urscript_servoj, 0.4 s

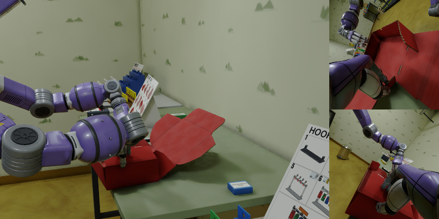R joints 81 42 -52 76 -63 69 107, 545 -123 896, 2 37 -93, 4 93 38, 37, tips 15 21 124, 21 73 125, 4 72 125, -13 73 122. L joints 80 26 -27 58 80 -84 -108, 640 174 870, 45 -15 -88, 31 95 -1, 1, tips 16 -37 124, 22 -54 127, 4 -52 124, -13 -47 122. Torso joints 407. Base. Camera 344 -1295 1305, 28 94 -21, 96 -29 -3
servoj([1.4176, 0.7399, -0.9135, 1.3242, -1.1002, 1.2088, 1.8656]) # right
rq_move(158) # right
set_thumb([0.015, 0.021, 0.124]) # right
set_index([0.021, 0.073, 0.125]) # right
set_middle([0.004, 0.072, 0.125]) # right
set_ring([-0.013, 0.073, 0.122]) # right
servoj([1.3996, 0.4541, -0.4785, 1.0190, 1.3996, -1.4638, -1.8917]) # left
rq_move(252) # left
set_thumb([0.016, -0.037, 0.124]) # left
set_index([0.022, -0.054, 0.127]) # left
set_middle([0.004, -0.052, 0.124]) # left
set_ring([-0.013, -0.047, 0.122]) # left
set_torso([0.407])
set_base([0.000, 0.000, 0.0000])

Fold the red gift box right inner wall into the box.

servoj([1.4146, 0.7404, -0.9129, 1.3239, -1.0996, 1.2075, 1.8629]) # right
rq_move(159) # right
set_index([0.021, 0.071, 0.126]) # right
servoj([1.2963, 0.4909, -0.4654, 1.2418, 1.3314, -1.3698, -1.6697]) # left
rq_move(255) # left
set_thumb([0.017, -0.050, 0.120]) # left
set_index([0.020, -0.041, 0.122]) # left
set_middle([0.004, -0.051, 0.124]) # left
set_base([0.000, 0.000, 0.0001])
